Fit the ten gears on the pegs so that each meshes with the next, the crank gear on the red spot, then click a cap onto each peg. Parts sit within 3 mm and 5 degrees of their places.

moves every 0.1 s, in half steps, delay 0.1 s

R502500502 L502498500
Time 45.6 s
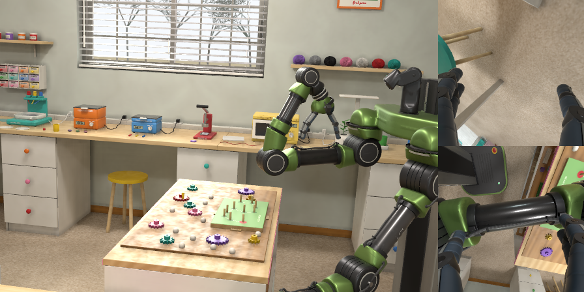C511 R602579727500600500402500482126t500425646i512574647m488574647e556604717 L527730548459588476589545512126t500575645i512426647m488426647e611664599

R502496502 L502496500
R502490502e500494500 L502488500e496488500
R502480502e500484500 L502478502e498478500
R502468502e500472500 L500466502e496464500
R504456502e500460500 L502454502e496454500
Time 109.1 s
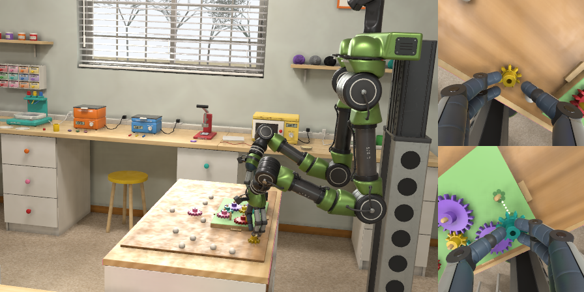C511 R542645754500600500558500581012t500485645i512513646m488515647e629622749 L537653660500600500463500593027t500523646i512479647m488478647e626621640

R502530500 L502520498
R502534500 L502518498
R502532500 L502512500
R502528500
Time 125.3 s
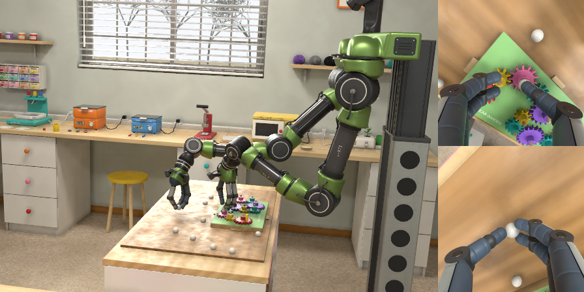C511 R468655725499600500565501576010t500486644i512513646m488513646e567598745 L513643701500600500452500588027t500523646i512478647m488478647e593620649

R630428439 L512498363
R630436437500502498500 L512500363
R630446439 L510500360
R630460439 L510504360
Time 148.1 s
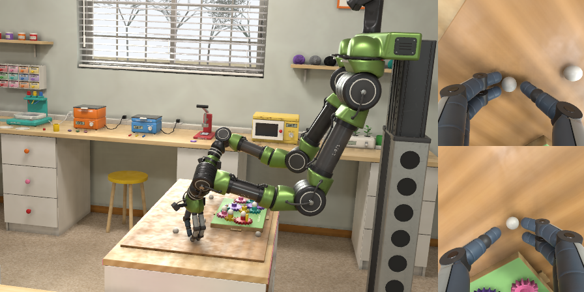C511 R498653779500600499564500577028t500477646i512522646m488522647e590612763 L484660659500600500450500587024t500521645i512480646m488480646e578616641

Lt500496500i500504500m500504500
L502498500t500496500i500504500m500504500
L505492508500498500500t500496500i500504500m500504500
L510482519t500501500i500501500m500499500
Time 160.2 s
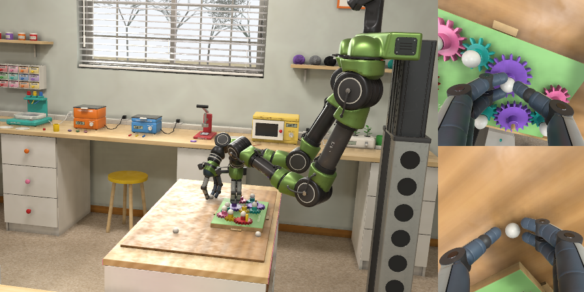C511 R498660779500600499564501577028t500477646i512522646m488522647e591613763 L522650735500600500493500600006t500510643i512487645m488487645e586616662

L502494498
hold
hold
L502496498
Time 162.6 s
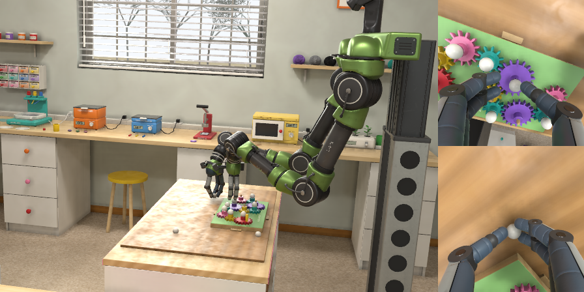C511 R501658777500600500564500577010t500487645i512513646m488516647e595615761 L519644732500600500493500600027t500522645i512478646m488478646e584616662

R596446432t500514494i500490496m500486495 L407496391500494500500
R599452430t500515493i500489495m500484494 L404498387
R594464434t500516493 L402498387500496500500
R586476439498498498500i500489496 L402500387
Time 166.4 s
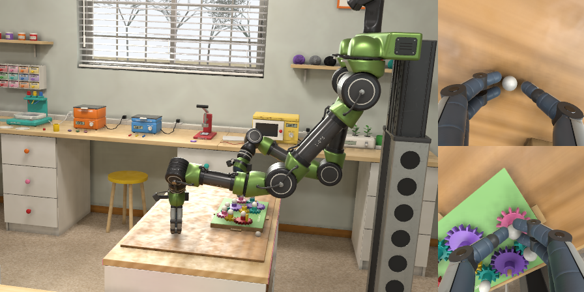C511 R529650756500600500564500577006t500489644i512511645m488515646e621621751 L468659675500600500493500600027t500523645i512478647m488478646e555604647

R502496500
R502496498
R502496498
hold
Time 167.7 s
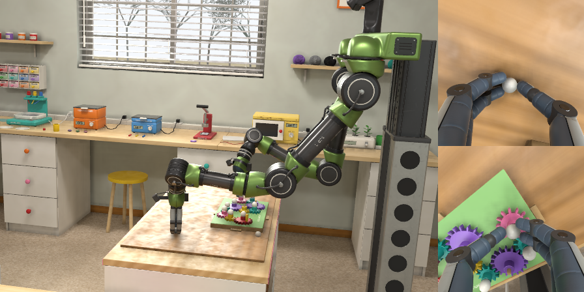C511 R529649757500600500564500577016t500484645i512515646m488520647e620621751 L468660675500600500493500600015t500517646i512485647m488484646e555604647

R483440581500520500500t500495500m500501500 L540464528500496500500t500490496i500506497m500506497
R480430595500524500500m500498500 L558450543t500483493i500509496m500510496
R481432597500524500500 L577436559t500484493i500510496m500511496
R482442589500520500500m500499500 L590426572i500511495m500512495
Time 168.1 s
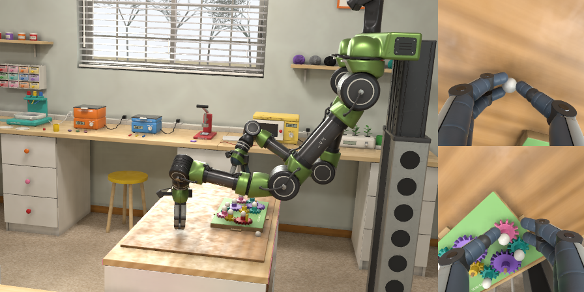C511 R527641767500600500571500571028t500477645i512522646m488523647e614621754 L472656678500600500491500600011t500514645i512487646m488485646e560607648

R486458573500516500500 L600430577m500513495
R489470555502512500500 L603438579
R493482538502508500500 L605456580
R496490522 L605468580
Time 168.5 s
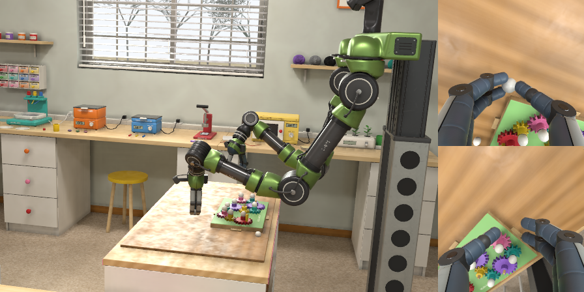C511 R524634779500600499577501564028t500477645i512522646m488522647e607619760 L484647688499600500491500600010t500514644i512488646m488486646e569612651

R499494512 L607482580
L605490582
L605496582500502498500
L605498582
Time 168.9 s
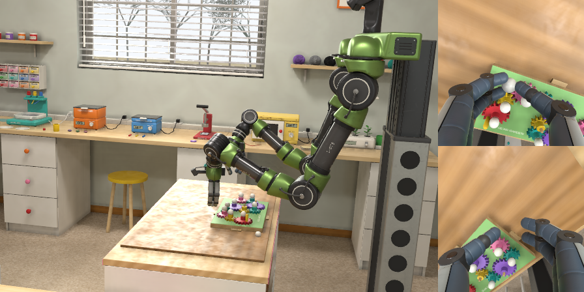C511 R523632783500600500579500562028t500477645i512522646m488522647e605618761 L502642702500600500491500600010t500514644i512488646m488486646e579616653

L605502582500504500500
L603506579500506500500
L598512573
L589518566
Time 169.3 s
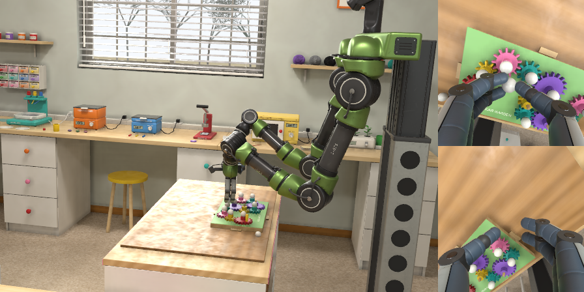C511 R523632783500600500579500562028t500477645i512522646m488522647e605618761 L518642714500600499493501600010t500514644i512488646m488486646e587618655

L572520553
L555520541
L536514527
L523508516502498500500
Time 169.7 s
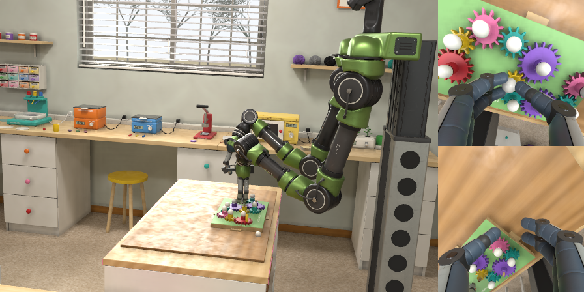C511 R523632783500600500579500562028t500477645i512522646m488522647e605618761 L529645723500600499494501600010t500514644i512488646m488486646e593619655

L513504507
hold
hold
hold
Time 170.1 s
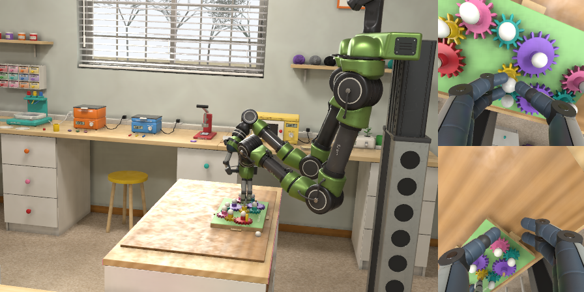C511 R523632783500600500579500562028t500477645i512522646m488522647e605618761 L532646726500600500493500600010t500514644i512488646m488486646e594620654

hold
hold
hold
R502500496 L502500496
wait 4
L500504498
L498508498
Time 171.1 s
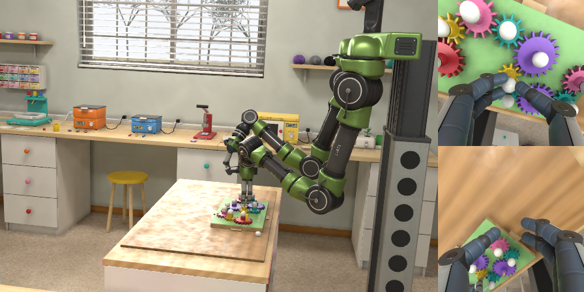C511 R523633783500600500579500562028t500477645i512522646m488522647e606618761 L532646725500600500493500600010t500514644i512488646m488486646e595620654

L498514498
L500514498
L502516498
L502514498
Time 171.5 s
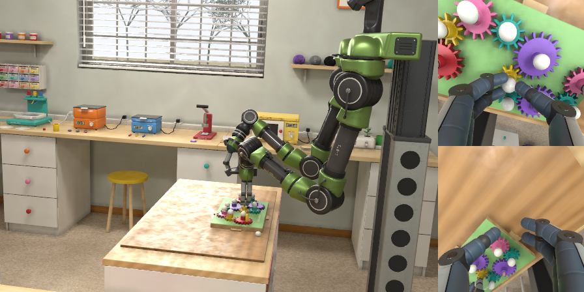C511 R523633783500600500579500562028t500477645i512522646m488522647e606618761 L532648725500600500493500600010t500514644i512488646m488486646e595620654

L502514498
L502514498
hold
L502510498
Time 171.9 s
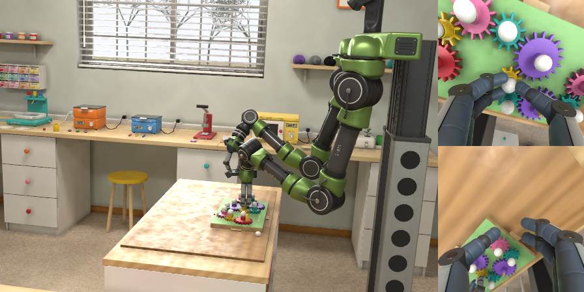C511 R523632783500600500579500562028t500477645i512522646m488522647e606618761 L532649725500600500493500600010t500514644i512488645m488486646e595620653

L502502498
L502496498
hold
L502496498
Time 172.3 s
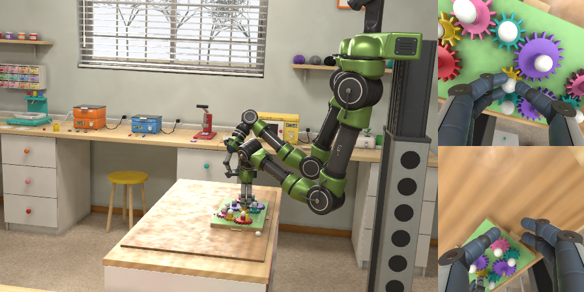C511 R523633783500600500579500562028t500477645i512522646m488522647e605618761 L532649725500600500493500600010t500514644i512488645m488486646e595620653

hold
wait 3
Lt500493498i500505499m500507498
L502500498t500501500i500501500m500501500
Lt500501500i500499500m500499500
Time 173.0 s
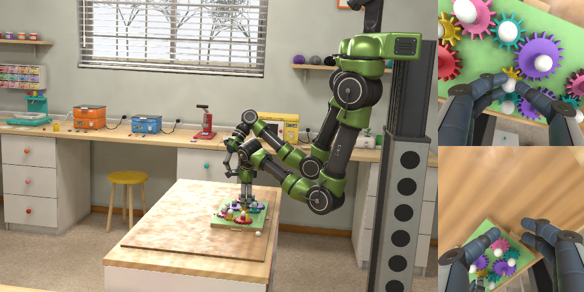C511 R523633783500600500579500562028t500477645i512522646m488522647e606618761 L532649725500600500493500600010t500514644i512487645m488486646e595620653

L502500498t500502500i500497500m500497500
L502492500t500503500i500496500m500496500
L502484498t500505500i500494500m500494500
L503472490500496500500t500505500i500493500
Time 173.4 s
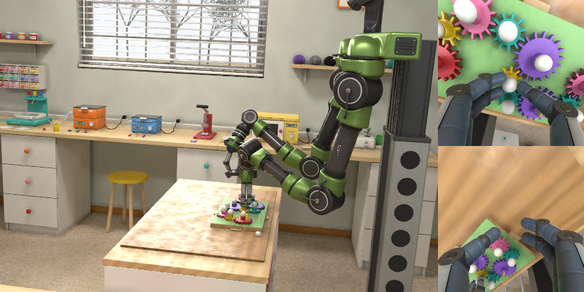C511 R523633783500600500579500562028t500477645i512522646m488522647e606618761 L532649725500600500493500600016t500517645i512485646m488483646e595620653

L504466476500490500500
L510468451500482500500t500502501i500497501
L514476427500476500500
L521484403500468500500
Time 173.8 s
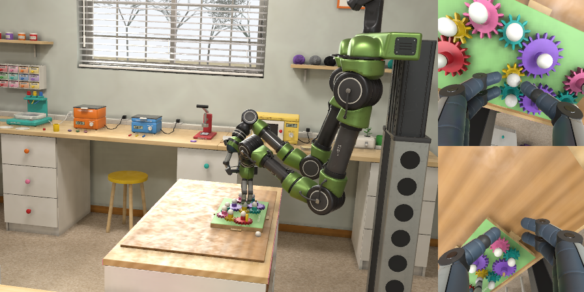C511 R523633783500600500579500562028t500477645i512522646m488522647e606618761 L532645723500600500489500599026t500522645i512478646m488479646e596620653

L522492386500462500500t500501500m500499501
L525496374500456500500
L526500370498452500500
L528504368498450500500
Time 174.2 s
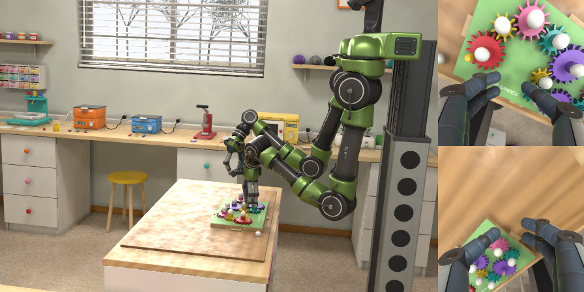C511 R523633783500600500579500562028t500477645i512522646m488522647e606618761 L535643707500600500472500596028t500523646i512478647m488478647e605622644

L528510370498448500500
L527518378498448500500
L524528390498452500500
L520536411498458500500
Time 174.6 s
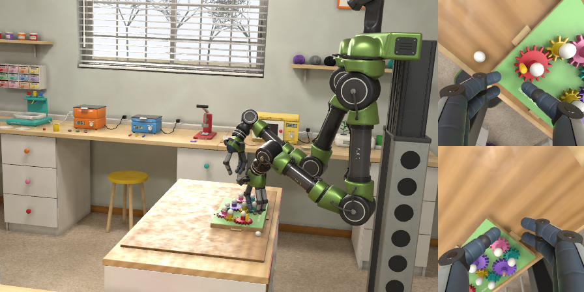C511 R523633783500600500579500562028t500477645i512522646m488522647e605618761 L539644687500600500447500585028t500523646i512478647m488478647e619621636

L514540431498466500500
L510538455500474500500
L507532470500482502500
L503522484
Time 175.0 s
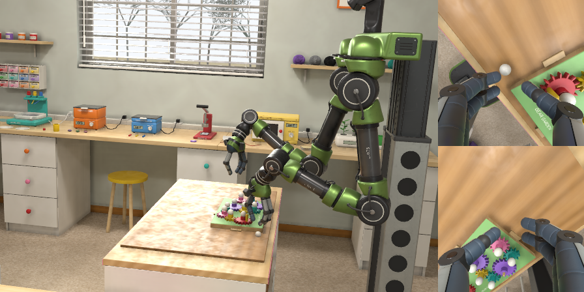C511 R523632782500600500579500562028t500477645i512522646m488522647e605618761 L541650675501600500431500573028t500523646i512478647m488478647e630619633

L503514492
hold
hold
hold
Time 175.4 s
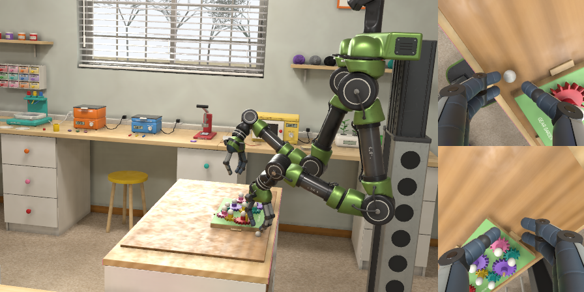C511 R523633782500600500579500562028t500477645i512522646m488522647e605618761 L542653674500600500428500569028t500523646i512478647m488478647e633619632

L502500500
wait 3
L502504498
L502510498
L502518498
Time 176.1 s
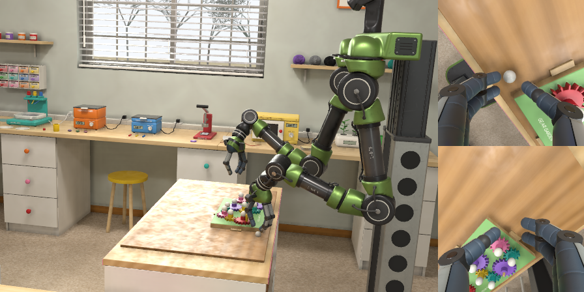C511 R523633782500600500579500562028t500477645i512522646m488522647e605618761 L542654674500600500428500569028t500523646i512478647m488478647e633619632

L502524498
L502528498
L502526500
L502522500
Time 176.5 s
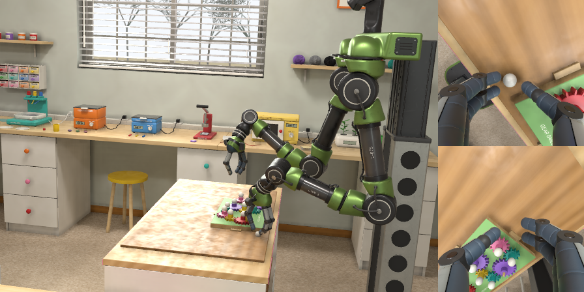C511 R523633782500600500579500562028t500477645i512522646m488522647e605618761 L542657674500600500428500569028t500523646i512478647m488478647e634618632

L502516500
L500508500500500500500
hold
hold
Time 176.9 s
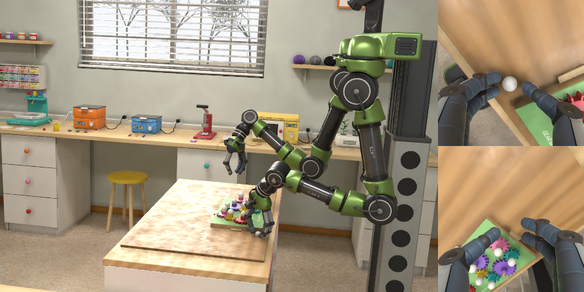C511 R523633782500600500579500562028t500477645i512522646m488522647e605618761 L542660674500600500428500569028t500523646i512478647m488478647e634618632

L502500498
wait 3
L502500500t500496500i500504500m500505500
L502502500t500495500i500505500m500506500
Lt500495500i500505500m500506500
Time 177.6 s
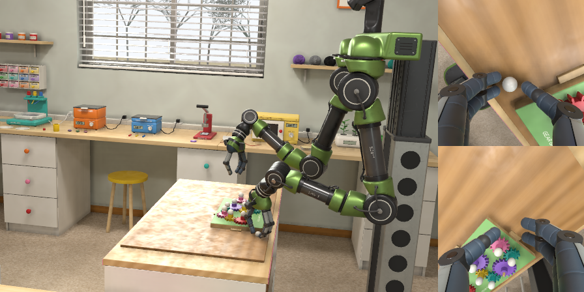C511 R523633782500600500579500562028t500477645i512522646m488522647e605618761 L542660674500600500428500569027t500523646i512479647m488478647e634618632

Lt500495500i500505500m500506500
Lt500495500i500505500m500506500
Lt500495500i500505500m500506500
L500492500t500498499i500501499m500502499
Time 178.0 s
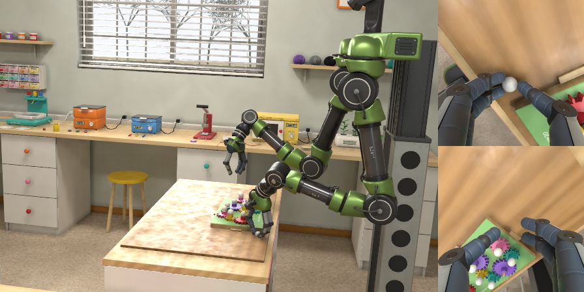C511 R523633782500600500579500562028t500477645i512522646m488522647e605618761 L542660674500600500428500569015t500517646i512484647m488485647e634618632

L500482500t500492497i500505498m500506497
L501466508500504500500t500486494i500510496m500511495
L502450520500512500500t500485493i500511495m500512495
L504434543500522500500t500489495i500509497m500510496
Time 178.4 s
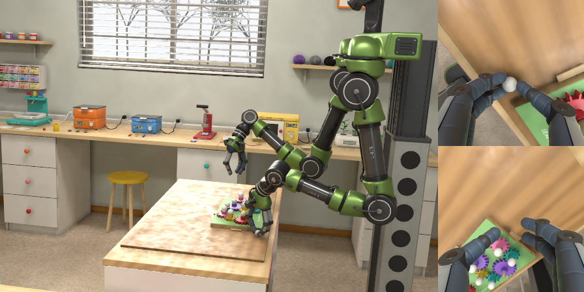C511 R523633782500600500579500562028t500477645i512522646m488522647e605618761 L542658674500600500428500570012t500515645i512486646m488486647e634618632

L504426565500532500500
L504428589500540500500m500511496
L505438607500546500500
L508454617500550498500t500489495i500510496m500512495
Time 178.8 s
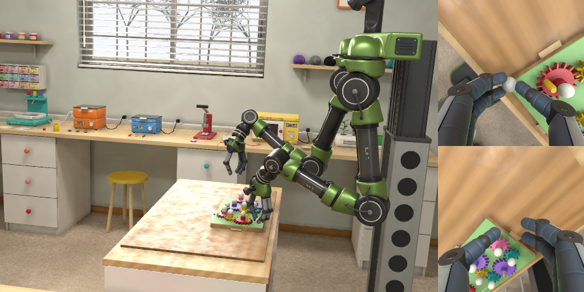C511 R523632782500600500579500562028t500477645i512522646m488522647e605618761 L542648682500600500439500579011t500514645i512486646m488486647e627620633

L507468621500550498500t500487495i500511496m500513495
L507482621502550498500t500486494i500512495m500514494
L507490623502548498500
L507496621502546500500
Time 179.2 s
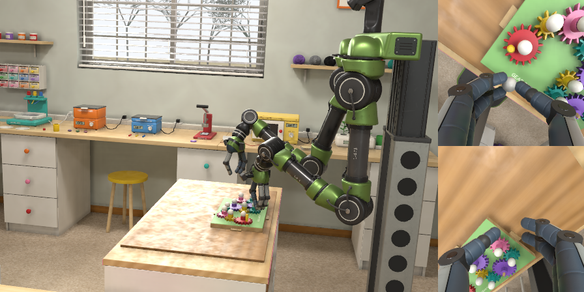C511 R523633783500600500579500562028t500477645i512522646m488522647e605618761 L543642700500600499461501592010t500514644i512486646m488487647e613622638

L507498623502544500500
L507502621502542500500
L507506621502542500500
L508512613502538500500
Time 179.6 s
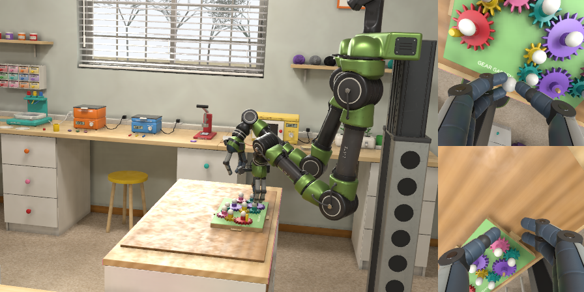C511 R523633783500600500579500562028t500477645i512522646m488522647e605618761 L543642719500600499484501599010t500514644i512487646m488487646e603621647

L507516603502534500500
L507518581502526500500
L505518561502520500500
L504514541502516500500
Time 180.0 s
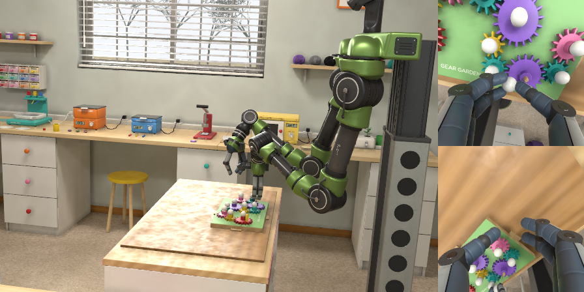C511 R523633783500600500579500562028t500477645i512522646m488522647e606618761 L544644735500600499503501600010t500514644i512487646m488487646e596620657

L502508524
L503504512
hold
L502500500500502500500
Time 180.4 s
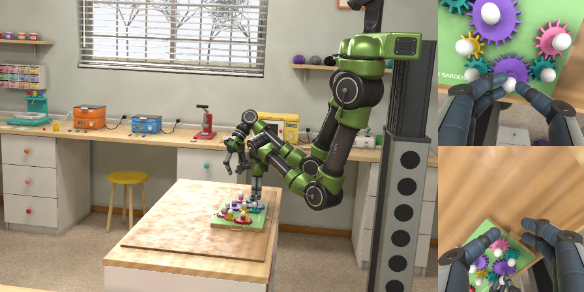C511 R523633783500600500579500562028t500477645i512522646m488522647e606618761 L545646741500600500509500600010t500514644i512487646m488487646e594619660

hold
hold
R500498498
hold
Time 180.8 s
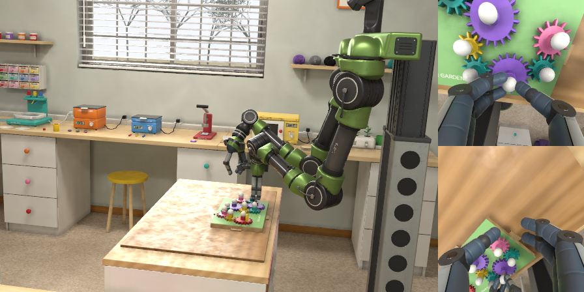C511 R523633783500600500579500562028t500477645i512522646m488522647e606618761 L545646741500600500510500599010t500514644i512487646m488487646e594619660

L502504498
L502508496
L502512496
L502514496
L502514498
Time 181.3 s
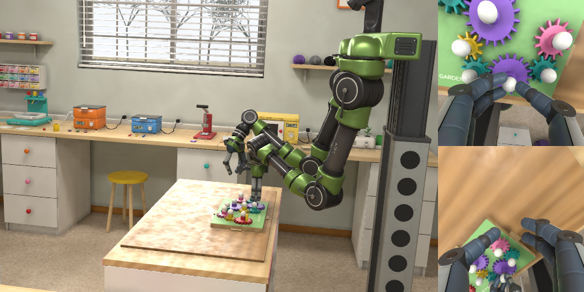C511 R523633783500600500579500562028t500477645i512522646m488522647e605618761 L545648741500600500510500599010t500514644i512487646m488487646e595619660

L502514498
L502514498
L502514498
hold
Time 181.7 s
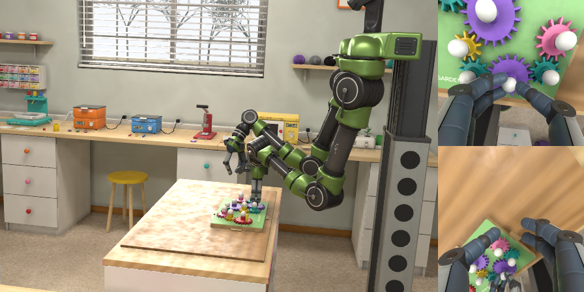C511 R523632783500600500579500562028t500477645i512522646m488522647e605618761 L545649741500600500510500599010t500514644i512487646m488487646e595619659

hold
L502502498
L502496498
hold
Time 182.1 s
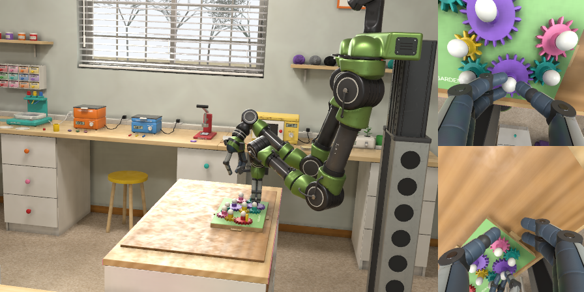C511 R523633782500600500579500562028t500477645i512522646m488522647e605618761 L545649741500600500510500599010t500514644i512487646m488487646e595619659

L502496498
hold
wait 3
L500498498t500493497i500506498m500507497
L500500498t500501500i500501500m500501500
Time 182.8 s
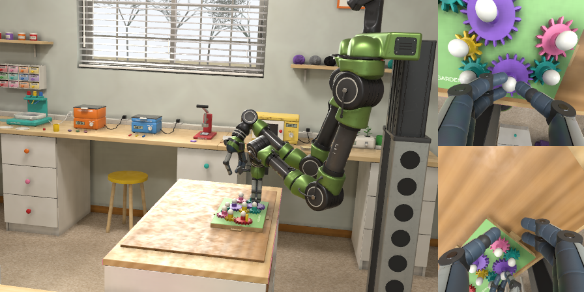C511 R523633783500600500579500562028t500477645i512522646m488522647e605618761 L545649741500600499510501599010t500514645i512487646m488487646e595619659

R502498498 Lt500501500i500499500m500498500
Lt500502500i500497500m500497500
L502492500t500503500i500496500m500496500
L500484498t500506500i500493500m500493500
L497468490i500493500m500493500
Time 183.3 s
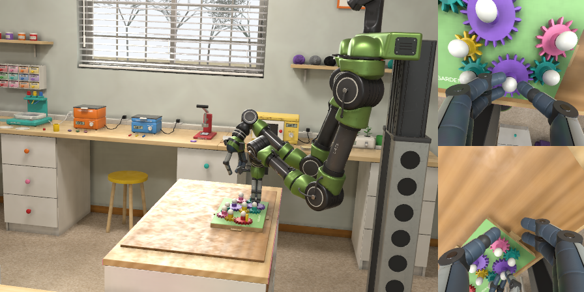C511 R523633783500600500579500562028t500477645i512522646m488522647e605618761 L545649741500600500510500599016t500517645i512484646m488484646e595619659

L488454475500498500500i500496500m500496500
L474440452500496500500
L460430428500492500500
L446434405500488500500
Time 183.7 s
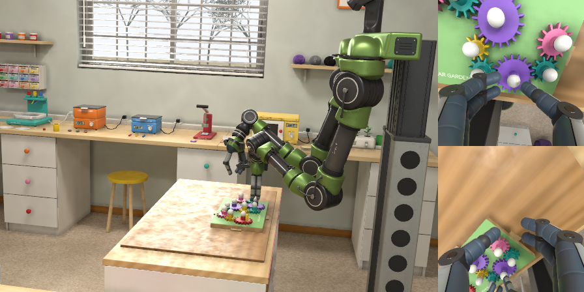C511 R523633783500600500579500562028t500477645i512522646m488522647e605618761 L543644738500600500510500600027t500522645i512478646m488478646e594619659

L436442388500484500500
L429458377500482500500
L425470373500480500500
L425484371498480500500
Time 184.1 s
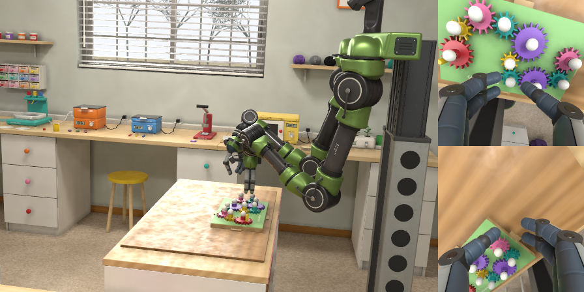C511 R523633783500600500579500562028t500477645i512522646m488522647e605618761 L534634723500600500502500600027t500522645i512478646m488478646e592619656

L427492371498480500500
L432496380498480500500
L437498390500482500500
L450498411
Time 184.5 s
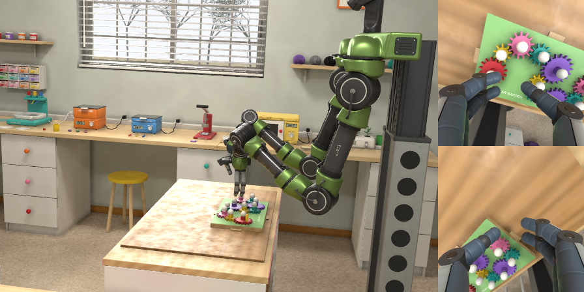C511 R523632783500600500579500562028t500477645i512522646m488522647e605618761 L523632704500600500492500600027t500522645i512478646m488478646e590619651

L462500432498492502500
L476500456498496502500
L484500473
L493498485
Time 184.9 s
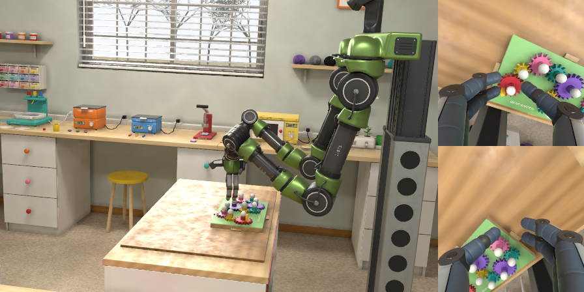C511 R523632782500600500579500562028t500477645i512522646m488522647e605618761 L516633692500600500486500599027t500522645i512478646m488478646e589619648

hold
L500498496
hold
hold
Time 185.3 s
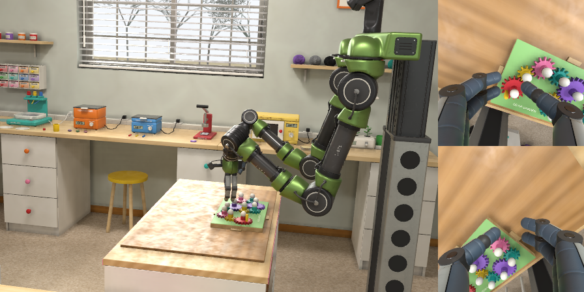C511 R523632783500600500579500562028t500477645i512522646m488522647e605618761 L514632690500600500486500599027t500522645i512478646m488478646e588619648

hold
hold
hold
hold
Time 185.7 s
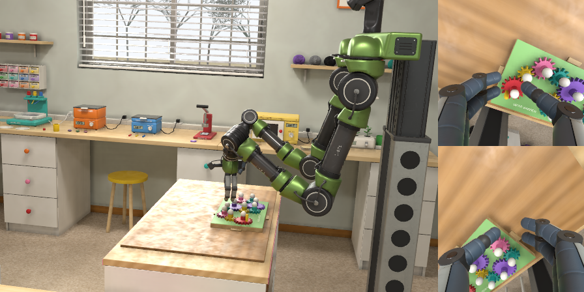C511 R523632783500600500579500562028t500477645i512522646m488522647e605618761 L514632690500600500486500599027t500522645i512478646m488478646e588619648

hold
hold
hold
hold
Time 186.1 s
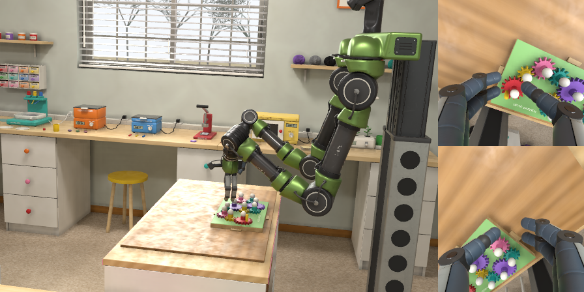C511 R523632783500600500579500562028t500477645i512522646m488522647e605618761 L514632690500600500486500599027t500522645i512478646m488478646e588619648

done
